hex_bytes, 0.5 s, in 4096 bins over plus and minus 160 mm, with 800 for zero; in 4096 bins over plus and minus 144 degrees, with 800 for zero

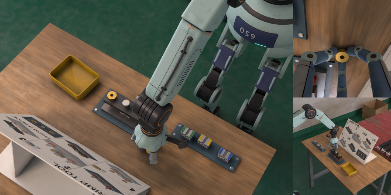R 21 1176 496, 0 100 0, -79 0 -62, 24, tips 0 -20 147, 17 10 146, -18 10 146. Base. Camera 1191, 1 87 50, 100 -1 0

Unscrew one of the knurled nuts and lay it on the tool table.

800800800800800800B3980076780C88084680A79184680C800800800
